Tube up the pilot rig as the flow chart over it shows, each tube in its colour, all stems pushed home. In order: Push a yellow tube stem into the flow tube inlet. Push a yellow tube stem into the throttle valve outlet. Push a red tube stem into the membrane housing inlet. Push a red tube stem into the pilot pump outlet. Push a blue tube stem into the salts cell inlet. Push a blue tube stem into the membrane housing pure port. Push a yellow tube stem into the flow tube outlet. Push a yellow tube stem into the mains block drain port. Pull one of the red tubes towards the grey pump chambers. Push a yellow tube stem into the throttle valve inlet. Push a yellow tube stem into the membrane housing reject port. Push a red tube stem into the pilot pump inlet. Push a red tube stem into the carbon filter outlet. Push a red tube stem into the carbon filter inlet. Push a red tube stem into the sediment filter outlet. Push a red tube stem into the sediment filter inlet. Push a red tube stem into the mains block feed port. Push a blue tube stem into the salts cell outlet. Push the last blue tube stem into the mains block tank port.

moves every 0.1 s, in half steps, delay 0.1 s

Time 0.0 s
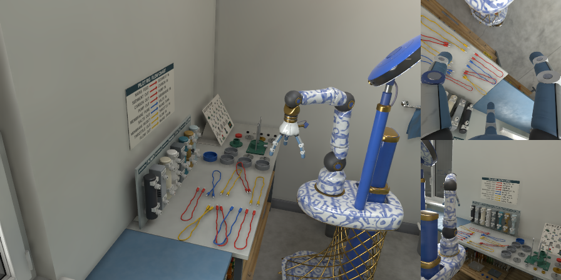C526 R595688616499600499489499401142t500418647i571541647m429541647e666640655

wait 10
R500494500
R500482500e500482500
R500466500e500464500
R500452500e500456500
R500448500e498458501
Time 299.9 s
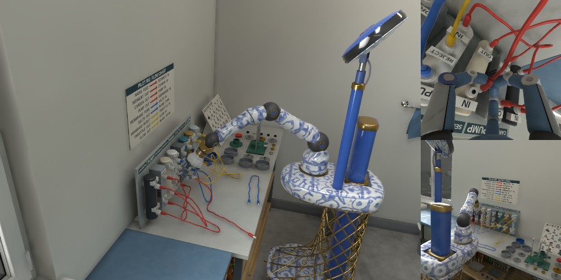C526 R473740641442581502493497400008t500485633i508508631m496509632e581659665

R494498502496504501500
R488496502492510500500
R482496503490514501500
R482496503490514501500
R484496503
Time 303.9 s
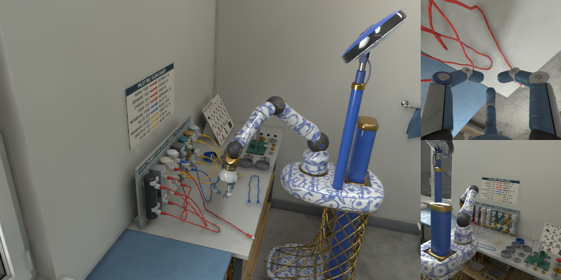C526 R527752610486599495597513480028t500478633i519511632m481511632e586651666

R580560440502402479500
R581560442496404480500
R579562443492402481500
R575566444488406483500
R557576455490428486500
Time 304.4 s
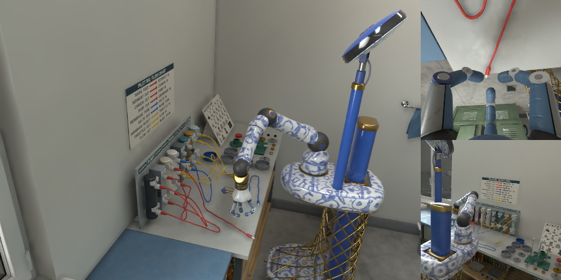C526 R550769594509599493575498566028t500478633i519511632m481511632e577666664

R539584471491454490500
R521572485494476495500
R505552496498492499500
R500526500
R501508502
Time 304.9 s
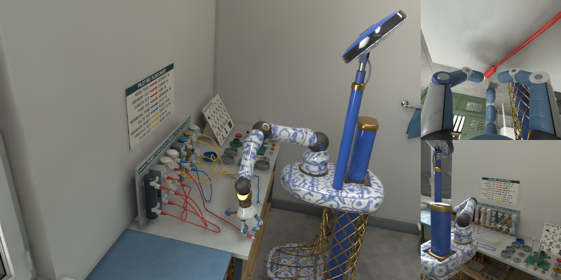C526 R557786588518598492551497586028t500478633i519511632m481511632e571682659

hold
hold
hold
R500502500
R501506502
R501508502
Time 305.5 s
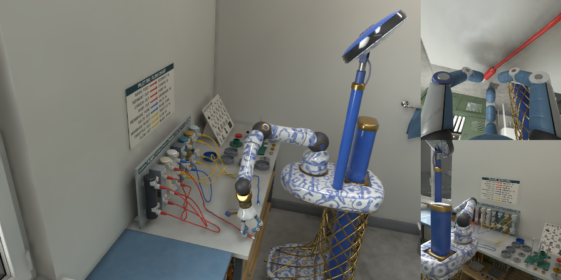C526 R557787588518598492551498586028t500478633i519511632m481511632e571683659

R501508502500498500500
R500508500
R502508499
R502508501
R501508502
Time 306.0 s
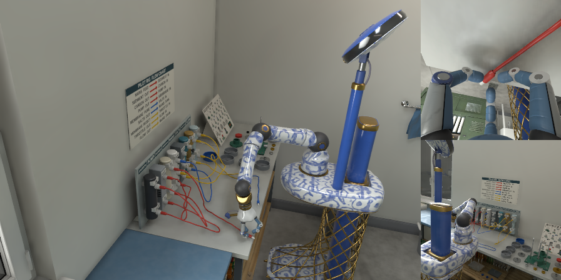C526 R558789589518598492551498586028t500478633i519511632m481511632e571684658

R501508502
R500510500
R500510500
R500510500
R500512500
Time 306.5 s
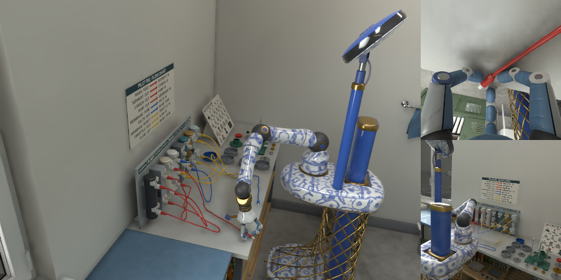C526 R558792589518598492551498586028t500478633i519511632m481511632e571686658

R500512500
R500500500
hold
Ri502500502
Ri501500501
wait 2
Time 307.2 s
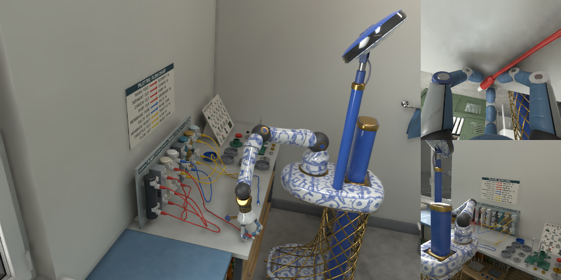C526 R558793589518598492551498586028t500478633i518511632m481511632e571687658

Rt500501499i501500501
R501504502t500505500i496498501m504498501
R501510502498498501500
R502512499t500505500m504498500
R502512499t500504500i498498502m505497500
Rt500499500i498498502m501499499
hold
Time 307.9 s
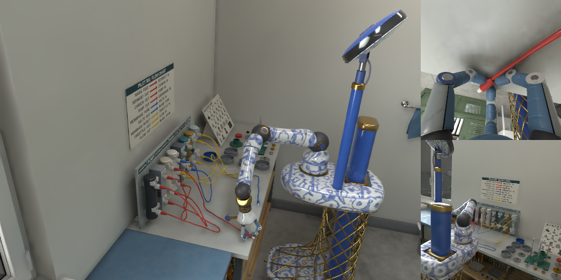C526 R557794589517598492550499587017t500483632i513509630m485509633e570687658

R504508499t500504498i497497499m507495495
Rt500514492i486491489m519489485
R502506499t500522485i478486478m527484473
R502502499t500523482i476485474m526483471
R502494501t500523483i478485477m521483475
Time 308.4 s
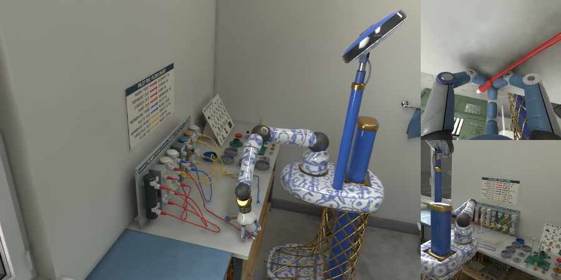C526 R558794589517598492550499587008t500484631i508507628m494508629e570687658

R502484499
R500476500t500521485i479485479m520483477
R500476500t500519487i481487482m517484481
R500486500t500518489i483488485m515485484
R500494500t500518488m515485483
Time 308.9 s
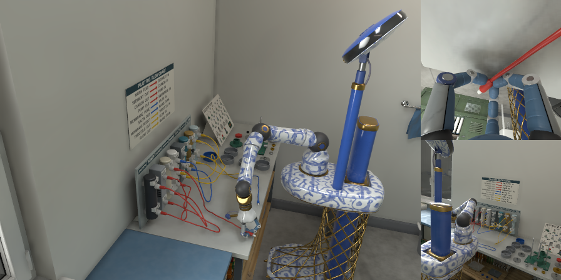C526 R558790589518598492550498587008t500485631i508507629m496509630e571684659

hold
hold
hold
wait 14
R500496500
R500480500
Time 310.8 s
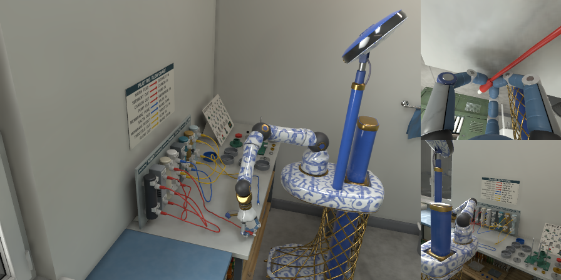C526 R558789589518598492550498587008t500485632i508507629m496509630e571684659

R501458502502502499500
R495430512502510501500
R485410526506522505500
R470412553511544509500t500520486i481487482m517484481
R456426576514566512500t500522484i479485479m519482477
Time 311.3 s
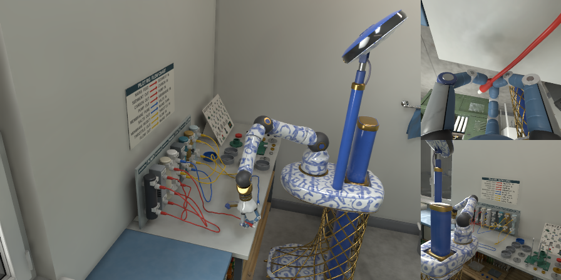C526 R556775592515599492557498582008t500485632i508507629m496509630e574674663

R450436590513578515500t500524482i476484475m521481474
R448442595512582517500t500524480i475484473m522481471
R446444596510582520500t500525480
R444444597506584521500i475483472
R445444594503582522500
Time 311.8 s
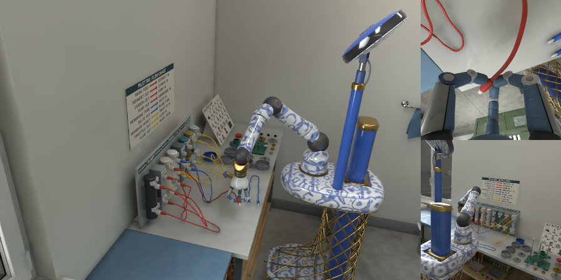C526 R542758615497600498597504525007t500486632i508507630m496509630e585652672

R445444594499582523500
R445446594495582525500
R446446596491582526500
R448444595489580526500
R447444594485578527500
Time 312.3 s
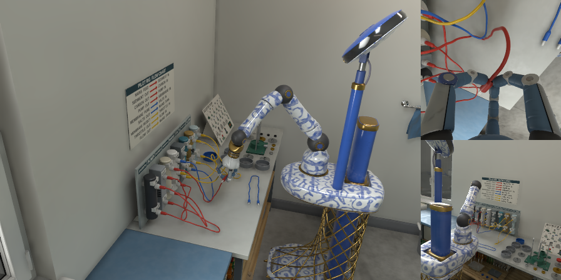C526 R526743641476597505584523450007t500486632i508507630m496509630e598639677

R444446597482578529500
R444448597478578532500
R444452597474578533500
R443466595473574533500
R437510582477558526500
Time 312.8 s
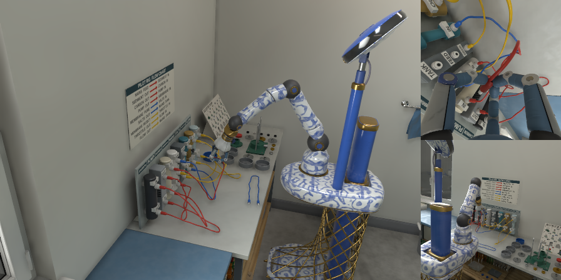C526 R510728667456589511522522405007t500486632i508507630m496509630e606633679

R435558562484538517500
R433590539493520511500
R436600524
R444596515501500502500
R452586513
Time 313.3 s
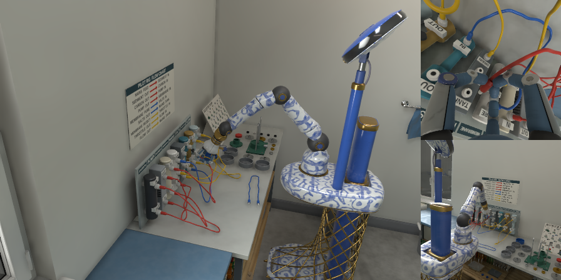C526 R493742682448584515487510401007t500486632i508507630m496509630e592644680

R463566509
R473548506
R486526502
R496510499t500524481i476484474m521481473
Rt500521485i479486480m518483479
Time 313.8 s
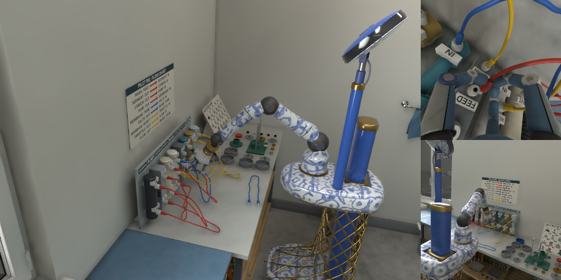C526 R483758685448584515487510401007t500486632i508507630m496509630e582657680

Rt500519487i481487483m516484482
hold
R502500499
hold
hold
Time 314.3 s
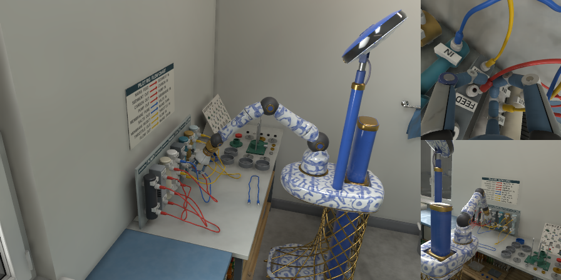C526 R483758685448584515488510401008t500485633i508507630m496509631e581657680

hold
hold
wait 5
R499500502498502501500
R495500506492512502500
R490502507489518503500
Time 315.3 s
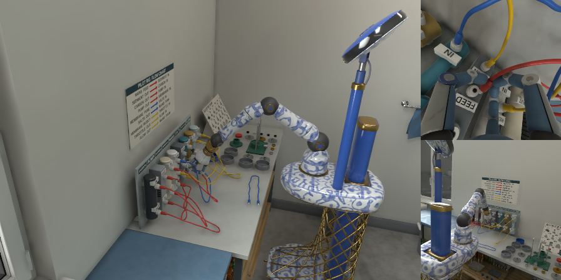C526 R483758685448584515486509401008t500485633i508507630m496509631e581657680

R485502507492514502500t500521484i480486480m517483479
R485502507i480486481m517483480
R487498504t500520485i481487482m516484481
R489498503
R490494503t500522483i478485478m518482477
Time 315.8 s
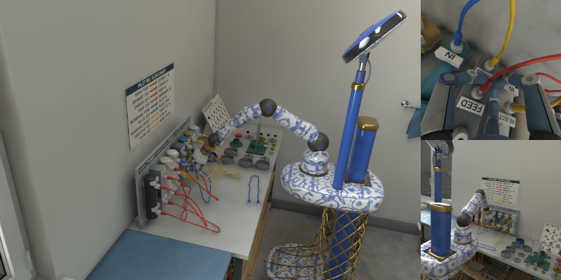C526 R480759687448584515477504403008t500485633i508507630m496509631e580660681

R490486501498500501500t500524481i476484475m520481474
R490478501496504499500t500526478i474483471m522480470
R486474502493508498500
R476478503493510496500
R468486504493510496500
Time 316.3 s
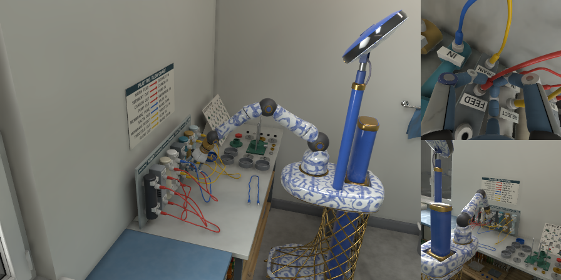C526 R479755687450586514473501404007t500485633i509506630m498509631e580660683

R466492504494506500500
R464496507
R470496505
hold
hold
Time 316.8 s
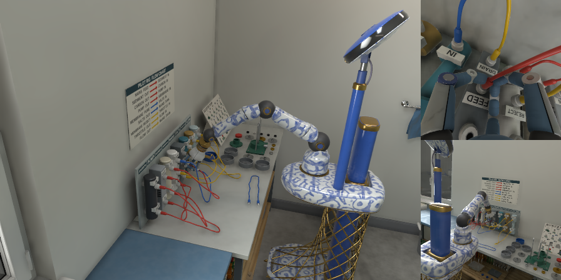C526 R477755687453587514469498405008t500485633i511505630m500508630e578664685

R489496499i471485472m520482471
R505496494t500519485i479489483m513486481
R508492493t500503494i497499496m495497495
R510484493t500490500i511507502m481505501
R519470492t500488501i515508503m478506502
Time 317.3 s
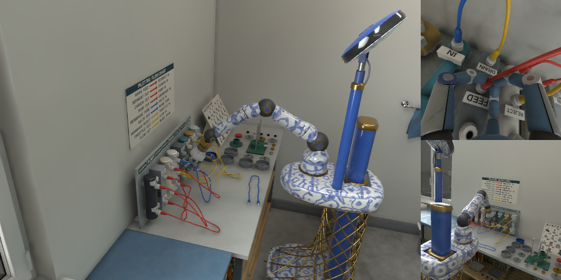C526 R477755687452587513469498405009t500483633i509506629m497509630e579661684

R529458491t500489501i516509504m478506503
R536450489t500495500i507504502m490503502
R546438486t500500499m497500501
R559420482501500498500m501499500
R575408477503494495500m502499500
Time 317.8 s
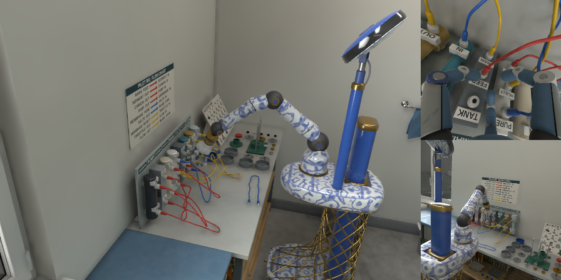C526 R487741684451586513470498405039t500473633i524514633m476514633e587650683

R590418473509472487500
R602444471514448477500
R603496469518430469500
R601546467517422468500
R597574468514418471500
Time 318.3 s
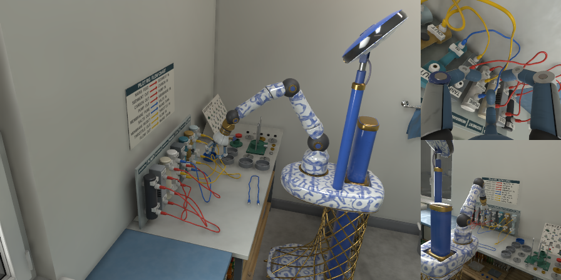C526 R513729676462592506510511401038t500473633i524514633m477513632e606634686

R596582471509418474500
R596584471505418475500
R596584471504418478500
R594584471500418481500
R593584470495418485500
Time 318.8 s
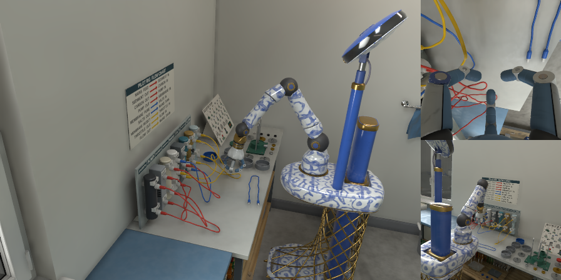C526 R539752668483598493577509437038t500473633i524514633m477513632e607635695

R592584472492420486500
R586586474490424488500
R571594478491438492500
R549596483492456494500
R526582490495478497500
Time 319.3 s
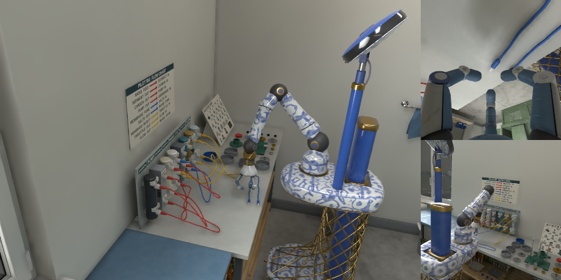C526 R562776661501598482600498498038t500473633i524514633m477513632e597647706

R510558499
R502530501500500500500
hold
hold
hold
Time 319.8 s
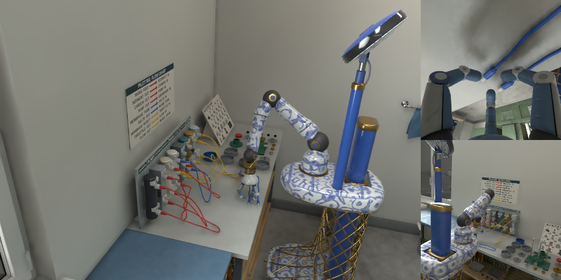C526 R564787660503598480600497504038t500473633i524514633m477513632e589656706

R502512499502502499500t500502500i497498500m502499500
R502526501t500505500i495497500m504498500
R502530501
R501526502501502502500t500504500i495497500m504498500
R500518500t500503500i495497500m504498500
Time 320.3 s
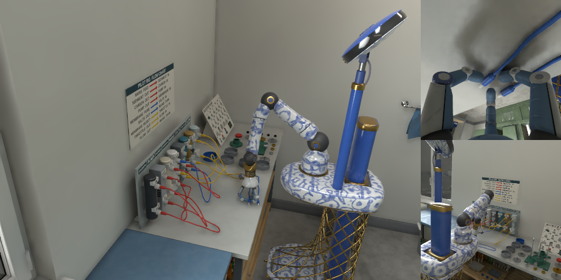C526 R564792660503598481600497503029t500478633i519511633m480511632e586658704

R500512500t500503500i495497500m504497500
R500510500t500503500i497498501m504497500
Rt500504500i498498502m504497500
Rt500498500i498498502m504498500
Rt500503498i497497499m506497496
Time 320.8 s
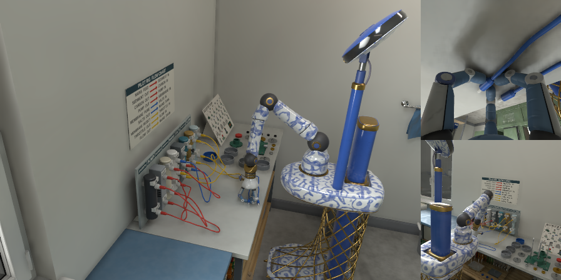C526 R564793661502598481600498503017t500482632i512508631m485508633e584659702

R501504498t500513492i485491489m518490486
R499502498t500522486i477486478m525485474
Rt500523483i476485474m525484473
R500498500t500523484i477485476
hold
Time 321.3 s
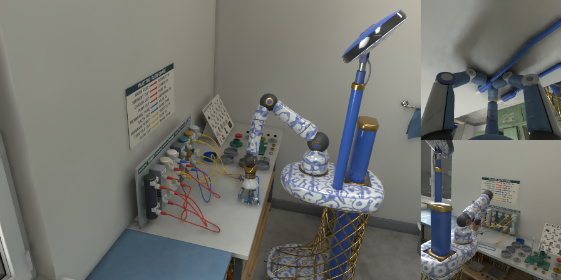C526 R564794660503598481600498503008t500484630i507507628m494508629e584659702

R500496500t500520486i480486480m519485479
R502480499t500518489i482487484m516486483
R502458499
R498430501
R494406506500506500500t500520486i481486481m518485480
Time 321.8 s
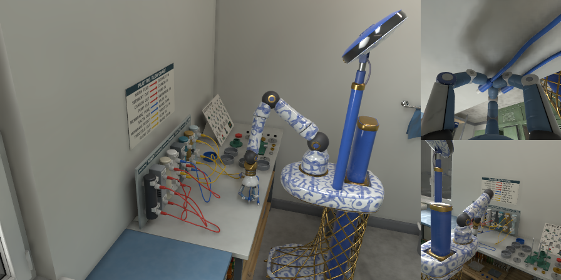C526 R564787660502598481600498503008t500484632i507507630m494508630e587656703

R475398520505522503500t500522484i479484478m520483477
R452402535508540506500t500524482i476483474m522482473
R434408545509556510500t500524480i475483472m523481471
R424416552508564512500t500525480
R423422555505566515500i475482471
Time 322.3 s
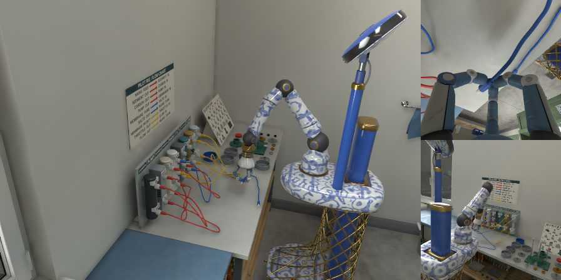C526 R553762668491599488595505470007t500485632i507507630m495508631e604640705

R421422555503566516500
R421422555501566518500
R421424555500564521500
R421424555496564522500
R421424557492564523500
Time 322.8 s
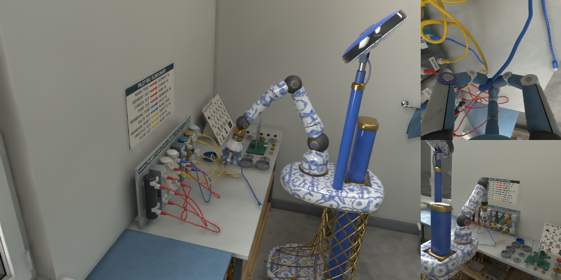C526 R531741684471596500559517421007t500485632i507507630m495508631e612632698

R419426558491564526500
R419436558490564528500
R413470558487562531500
R405508560484558530500
R406544549490538522500
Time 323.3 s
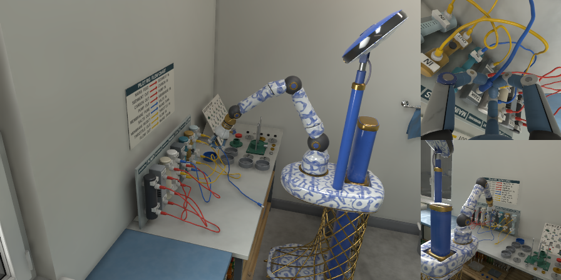C526 R507726700452587511501513401007t500485632i507507630m495508631e611632694

R418562531497516511500
R439558519
R460542512
R481522506
R494508502t500524481i476483473m523482472
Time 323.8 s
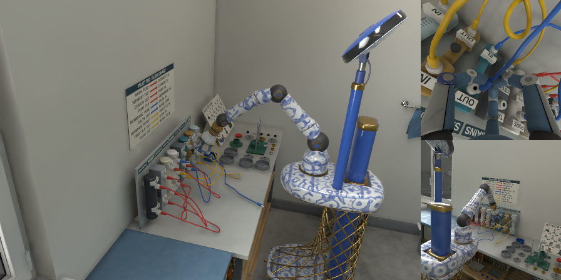C526 R490738706448584515487510401007t500485632i507507630m495508631e594645695

Rt500521485i479485479m519484478
Rt500519487i481486482m517485481
Ri481486481
R500502500t500520486
R493504504
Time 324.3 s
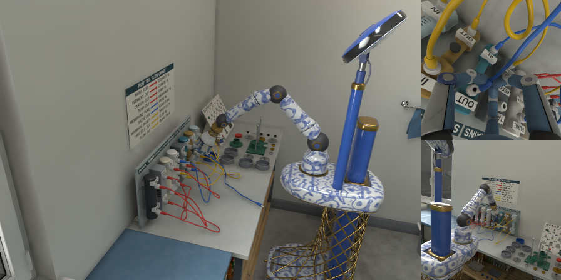C526 R490739707447584515488510401007t500484633i507507631m495508631e593646695

R486508508
R484506509
R485502507
R487498504
R489500503
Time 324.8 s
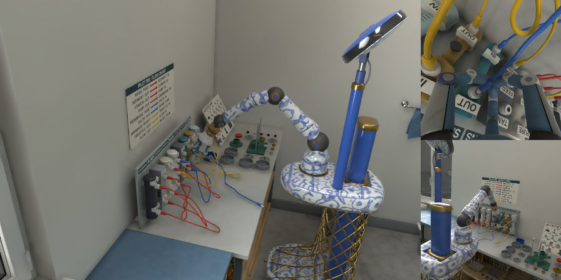C526 R486740708447584515488510401007t500484633i507507631m495508631e591648697

R490496501
R491486499498500501500t500522484i478484478m520483477
R489478499496504499500t500524481i476483473m522482473
R484472501493510498500t500526479i474482470m523481469
R473476502493512496500
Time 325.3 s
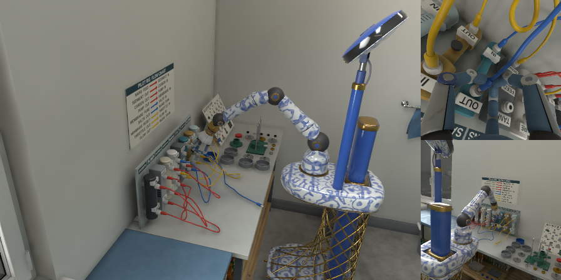C526 R486738708449585514485508401007t500484633i508507631m496508631e591649697

R465484502493510498500i473482469
R465494502496506499500t500526478
R461496503
R470498503m522481469
hold
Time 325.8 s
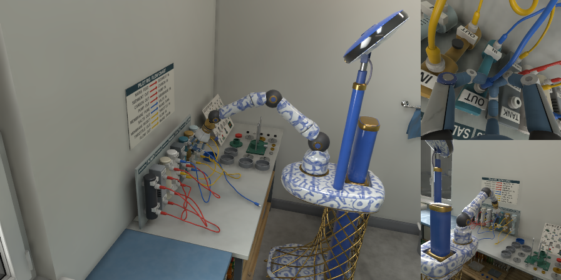C526 R483736709453587514478504403007t500484633i508507631m497508631e588653698

hold
hold
hold
R489498497t500524481i475484474m520484473
R504498493t500513490i487491488m508492488
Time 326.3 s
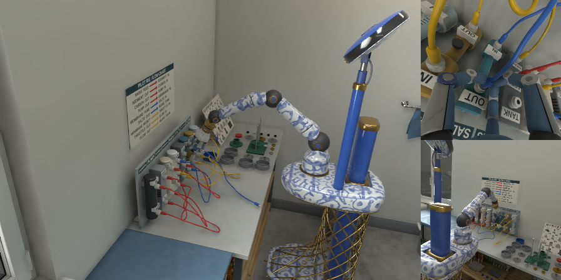C526 R483736709452587514478504403007t500484633i509506631m497508631e587653698

R507494489t500499498i504501499m492501499
R510486491t500494500i511504501m486505501
R521476487t500494500i514505503m487505502
R537472485t500496499i511505503m489503502
R555462483t500498499i504502501m494500501
